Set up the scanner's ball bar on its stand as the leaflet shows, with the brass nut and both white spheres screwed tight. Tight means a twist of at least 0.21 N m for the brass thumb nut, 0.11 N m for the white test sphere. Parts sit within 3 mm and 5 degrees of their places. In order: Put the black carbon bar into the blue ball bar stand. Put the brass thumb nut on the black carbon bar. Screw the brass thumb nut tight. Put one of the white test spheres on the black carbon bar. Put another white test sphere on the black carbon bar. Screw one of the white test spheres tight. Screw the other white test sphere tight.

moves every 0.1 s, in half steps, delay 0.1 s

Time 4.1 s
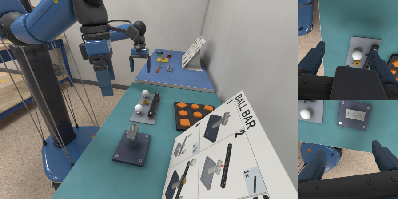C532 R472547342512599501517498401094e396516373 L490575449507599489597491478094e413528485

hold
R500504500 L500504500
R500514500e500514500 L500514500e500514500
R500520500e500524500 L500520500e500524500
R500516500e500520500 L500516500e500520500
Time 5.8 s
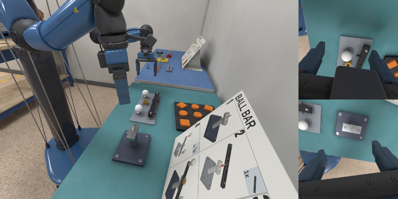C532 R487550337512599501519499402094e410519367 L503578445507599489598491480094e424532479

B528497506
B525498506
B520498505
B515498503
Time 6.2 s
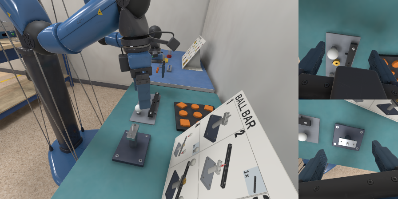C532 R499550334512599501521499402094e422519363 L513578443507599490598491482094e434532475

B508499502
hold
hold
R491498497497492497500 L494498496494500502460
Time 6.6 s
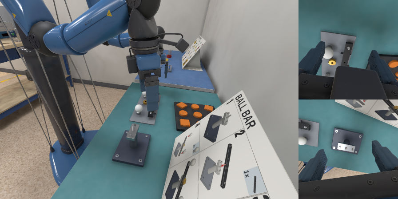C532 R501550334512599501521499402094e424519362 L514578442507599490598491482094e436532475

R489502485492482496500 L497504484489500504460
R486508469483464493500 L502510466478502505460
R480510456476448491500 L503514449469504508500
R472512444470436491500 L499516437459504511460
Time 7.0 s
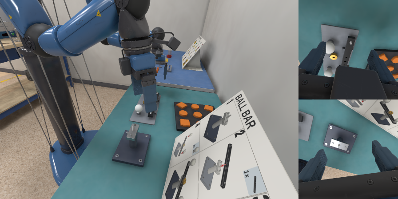C532 R497552328518598493545486412094e418523363 L514580435502597474598493482075e437531475

R465512438463428491500 L495516430454504513464
R460512435458424493500 L494514428450502514500
R460510435455424496500 L495512430450502514500
R463510436452426501500 L497510438456502512500
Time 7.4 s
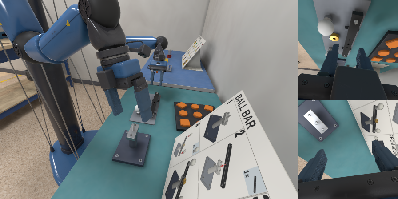C532 R488554314531592477582462458094e406528365 L513584420491581442598498481039e441530475

R465512436449430504500 L500510448463502510500
R465512436446432507500 L500506462473502507500
R465512436444432509500 L499502477484500503500
R462510434441434513500 L499500492492500501500
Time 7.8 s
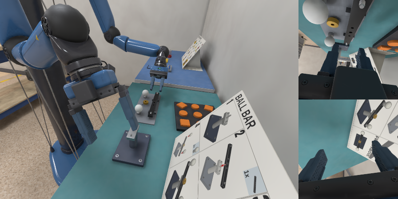C532 R480557300542582461591464521094e394532368 L513585411486567427598500480039e445529474

R461508437440440515500 L497500499
R465506444444448516500
R473506454452458515500
R481506468466472511500
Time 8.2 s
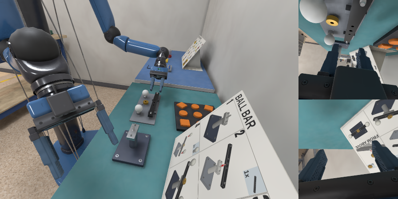C532 R472559288551569449575492565094e386534372 L512585411485566426598500480039e446529474

R489504480479484507500
R495502491490492503500
hold
hold
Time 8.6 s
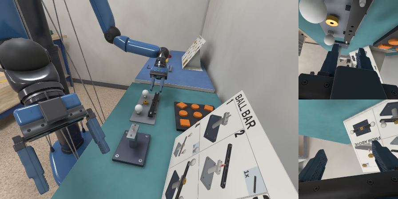C532 R471559285553566447570502571094e385534373 L512585411485566426598500480039e446529474

hold
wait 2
R502498499
hold
hold
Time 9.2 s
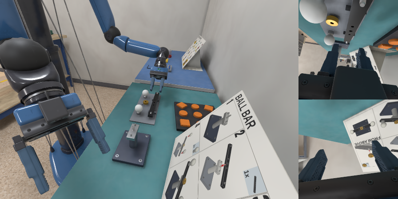C532 R471559285553566447570501571094e385534373 L512585411485566426598500480039e445529474

hold
L499508496
L499518490
L498530482
L497542478
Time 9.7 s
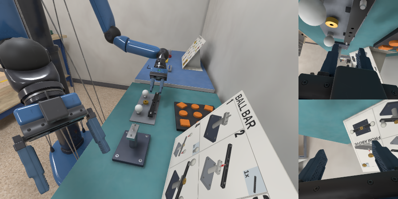C532 R471559285553566447570501571094e385534373 L512588409485566426598500480039e447528473

L498542482
L500536487
L500528494
L499520496
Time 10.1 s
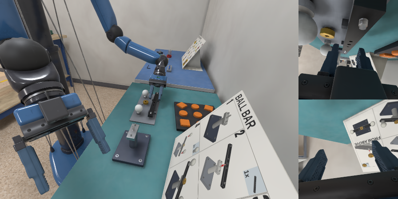C532 R471559285553566447570501571094e385534373 L512597405485566426598500480039e451526471

L497512499
hold
hold
L500500500500500500460
hold
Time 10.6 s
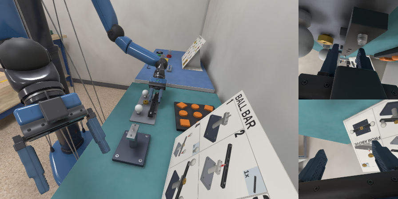C532 R471559285553566447570501571094e385534373 L511599405485566426598500480039e451526470

hold
hold
hold
hold
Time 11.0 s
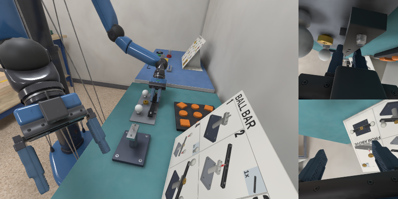C532 R471559285553566447570501571094e385534373 L512599405485566426598500480023e451526470

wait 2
L500486500
L499468498
L498442488
L494420475
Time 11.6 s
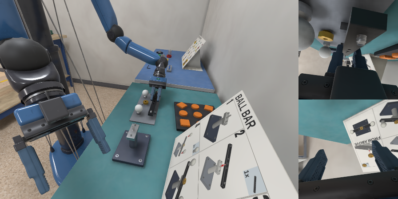C532 R471559285553566447570501571094e385534373 L512595405485566426598500480023e448528471

L490406457
L486406437
L481422416
L475446401
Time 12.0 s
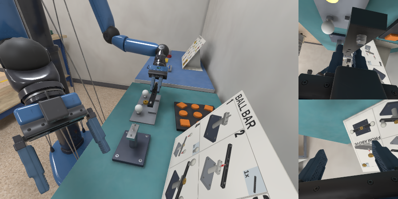C532 R471559285553566447570501571094e385534373 L509575393486566426598499480023e445528468

L471472390
L467488384
L465498385500498500500
L466498387
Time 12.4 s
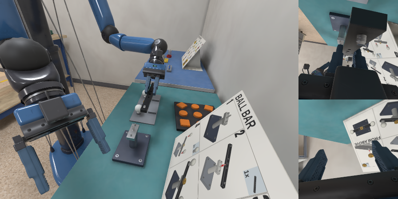C532 R471559285553566447570501571094e385534373 L501570369485566426598500480023e446526458

L468498399
L472500412
L482500437
L490500463
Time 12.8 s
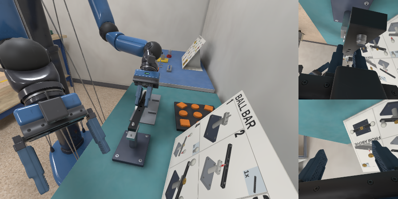C532 R471559285553566447570501571094e385534373 L494570348485566426598500481023e448521447

L496500487
hold
L501498502
hold
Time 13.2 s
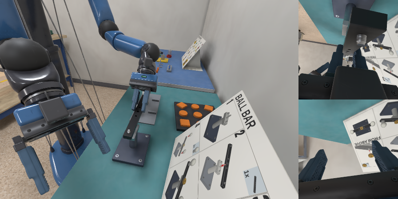C532 R471559285553566447570501571094e385534373 L493570344486566426598500481023e448521446

hold
hold
L496502489500498500500
L491506478
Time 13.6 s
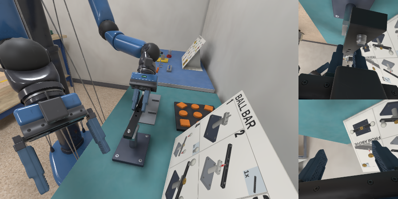C532 R471559285553566447570501571094e385534373 L493570344486566426598500482023e448520446

L487508466
L486510463
L489514472
L494518487
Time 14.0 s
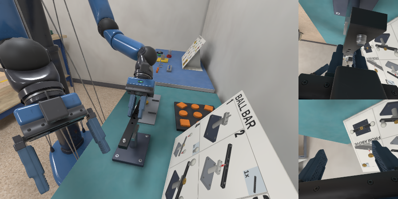C532 R471559285553566447570501571094e385534373 L490573337486566426598500482023e449517441

L496518495
L500518500
L501520502
L499526503500498500500
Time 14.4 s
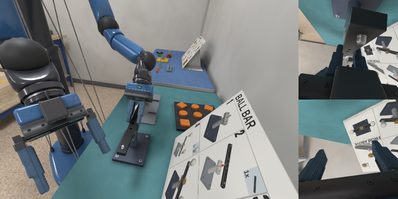C532 R471559285553566447570501571094e385534373 L490576336486565426598500482023e450516439

L499534503
R503504497501500502500 L499542503
L499544503
hold
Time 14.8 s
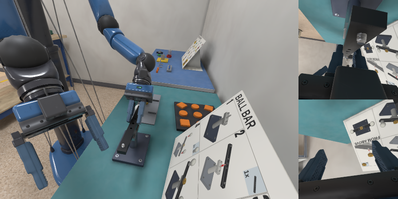C532 R470558286553566446570502571094e385534373 L490576336487563423598499482023e450515439

hold
hold
L498526501
L498512501
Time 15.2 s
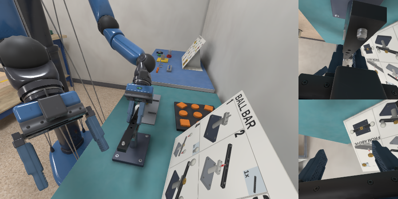C532 R470559286553566446570502571094e385534373 L490577336487564424598499483023e450516439

L498500501
L498488501
L498486501
hold
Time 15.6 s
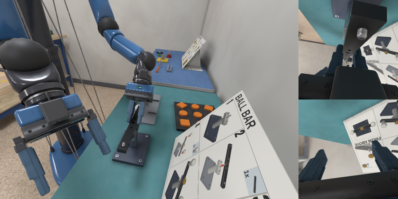C532 R472559285552566447570502571094e385534373 L490575335487566426598500483023e449517440

hold
hold
L500502500504500499500
L500504500508502499500
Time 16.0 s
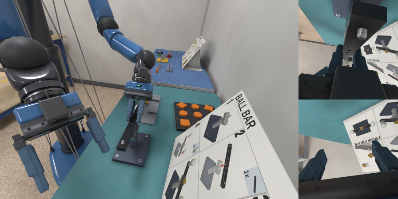C532 R471559285553566447570502571094e385534373 L490575336487567427598500482023e449517440

L500504500510502499500
L501504502510500499500
L499500503506500498500
hold
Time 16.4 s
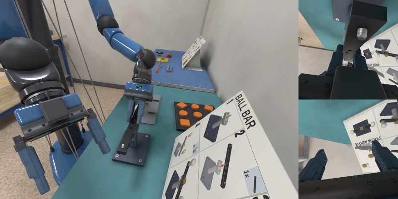C532 R471559285552566447570502571094e385534373 L490576336487572431598500482023e449515438

hold
hold
L502506499
L502514499
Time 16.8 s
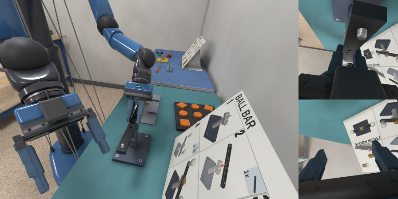C532 R471559285552566447570502571094e385534373 L490577336487572431598500482023e450515438

L500516500
L499520503
L499520503
L500516500
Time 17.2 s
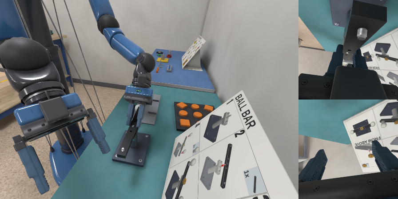C532 R471559285552566447570502571094e385534373 L490581336487572431598500482023e451514436

L500508500
hold
hold
L500502500500500500526
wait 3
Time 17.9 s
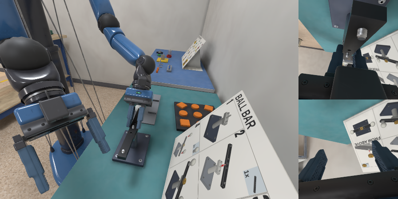C532 R471559285552566447570502571094e385534373 L490582336487571431598500481023e451513436

hold
hold
hold
hold
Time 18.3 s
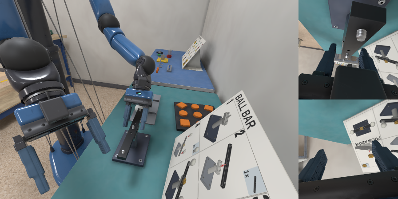C532 R471559285552566447570502571094e385534373 L490582336487572431598500482049e451513436

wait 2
R502502512499498503460 L501490510
R505504530500494506460 L503478522
R509504556500488513460 L507460542501500497500
R513506580500482519500 L510448564502504493510
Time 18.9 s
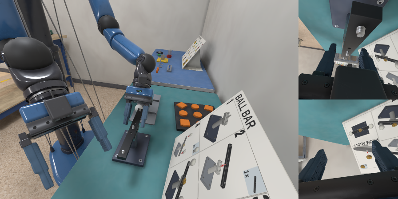C532 R472560289552568448568504574094e384534375 L490579339487572432598500482049e448518442

R516510602502476525500 L510456591505512477500
R520512615502472527463 L513474611510520459500
R522514621504470526500 L514488622517528448500
R521514624504468526500 L516494623522532443500
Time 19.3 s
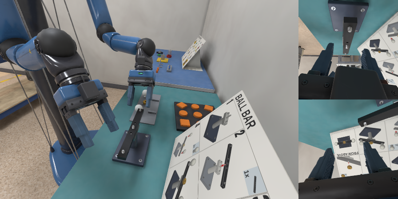C532 R477562312547578458551515585047e383534378 L494571360497577436593479471059e439528458

R521514624506468525500 L516496623523532442500
R521514624508466525500 L514498624526534443500
R523512625507466523500 L515498625529536447500
R523512625507464521500 L517496625532536448500
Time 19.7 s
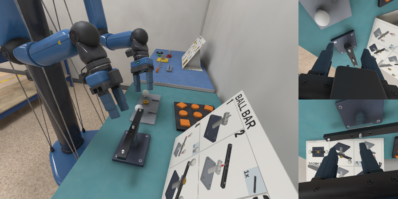C532 R482565339540588473525518595046e385534379 L498570388518583448566451444059e426533472

R521512626509464520500 L517494627534536447500
R521512626510464518500 L515494627537534450500
R521512626510462518500 L515494625541534451500
R521514626510462518500 L517494625544534452500
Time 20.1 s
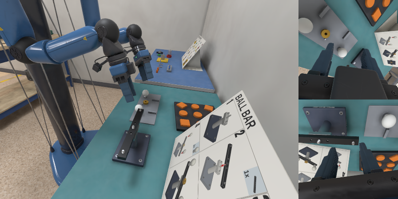C532 R487568367532594488497514599046e393533380 L502568415539583461528449419059e413534484

R524522620510462518500 L515494627545534456500
R526534615506462519500 L515492627547532458500
R527552605503464522500 L517492625550530459500
R528564594500466525500 L515492619549530461500
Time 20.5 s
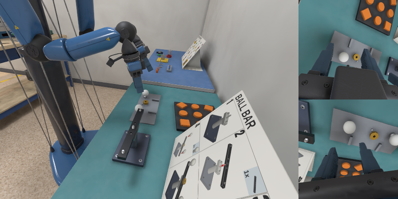C532 R493574392520598499467507594046e405530385 L506566443559577475491476403059e397532489

R526564576497472524500 L513494605544524467500
R523556558498476521500 L510494585538518473500
R514540537499484515500 L506496557528512483500
R509522522501490508500 L505498534518506490500
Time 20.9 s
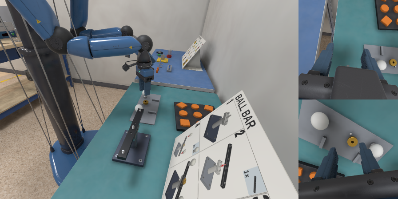C532 R499588408502600500448501585046e421523391 L509565464572568486473509404059e388530487

R503508510 L501500516
hold
R500500500500500500500
hold
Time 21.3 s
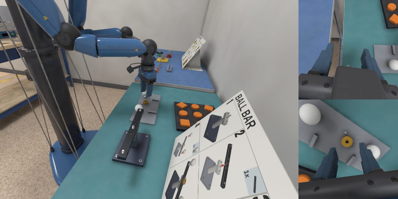C532 R500590409500600501446499584046e422522391 L509564467574566488472514405059e387530486

hold
hold
hold
R499508498 L500498500
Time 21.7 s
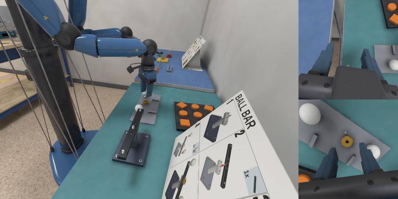C532 R500590410499600500446499584046e423522391 L510565467574566488472514405059e387530486

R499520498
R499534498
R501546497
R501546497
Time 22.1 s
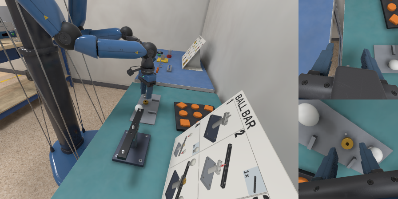C532 R500596409499600500446499584046e424521392 L509564467574566488472514405059e387530486

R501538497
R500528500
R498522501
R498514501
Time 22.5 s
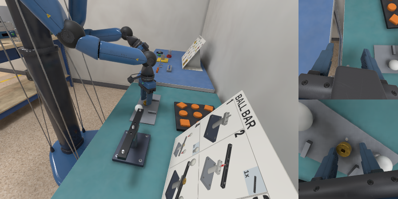C532 R500603409499600500446500584046e426519392 L510564467574566488472514405059e387530486

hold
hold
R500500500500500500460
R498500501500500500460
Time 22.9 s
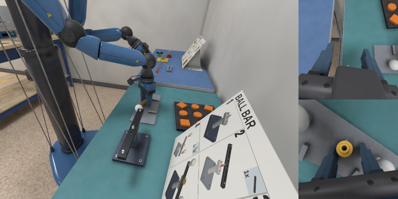C532 R500605409500600500446500584046e427519392 L510564467574566488472514405059e387530486

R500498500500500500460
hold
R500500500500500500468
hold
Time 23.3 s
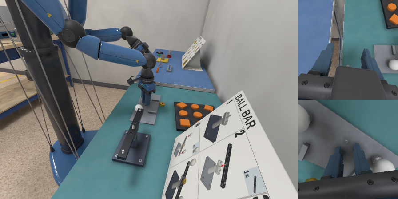C532 R500604409499600500446499584010e427519392 L510564467574566488472514405059e387530486

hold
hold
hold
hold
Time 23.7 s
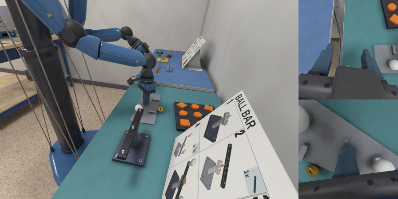C532 R500605409499600500446500584000e427519392 L510564467574566488472514405059e387530486

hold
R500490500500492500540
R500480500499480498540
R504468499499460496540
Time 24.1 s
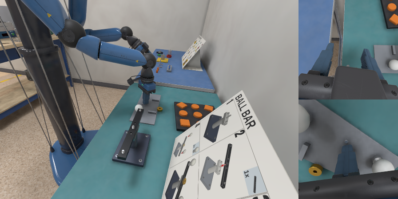C532 R500603409500600500442500581000e425520392 L510564467574566488472514405059e387530486

R507462496499440496540
R517472488495426491533
R526488483493418483500
R528496483488414483500
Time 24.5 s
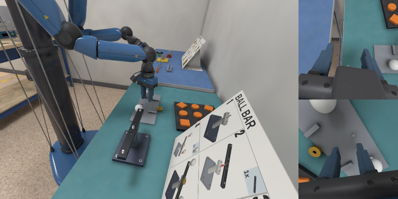C532 R503597407506600499411506545046e422522391 L509564467574566488472514405059e387530486

R530498482486412481500
R530496482482414483500
R530496482479414481500
R531496484476416483500
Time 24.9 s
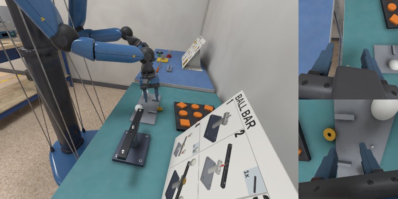C532 R509596403521598496404520480046e420524389 L510564467574566488472514405059e387530486

R531496484472416484500
R530496482470416484500
R528496483468420485500
R526496483466426486500
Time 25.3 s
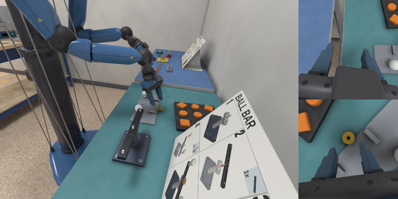C532 R516595399536593493439518423046e418525388 L510564467574566488472514405059e387530486

R525496486467434488500
R518496490474454491500
R509498495486472494500
R503498497492486496500
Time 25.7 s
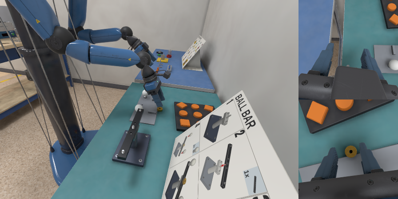C532 R521595396546588491478501403046e417525388 L510564467574566488472514405059e387530486

hold
R500500500
hold
R500502500
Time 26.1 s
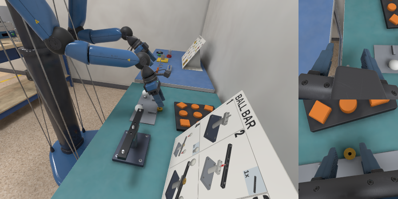C532 R521595396547588491482500402046e416525388 L510564467574566488472514405059e387530486

R500510500
R498520501
R500530500
R500538500
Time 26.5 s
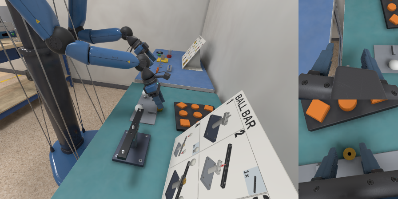C532 R521599396547588491481500402046e418525388 L510564467574566488472514405059e387530486

R500534500
R498524501
R498512501
hold
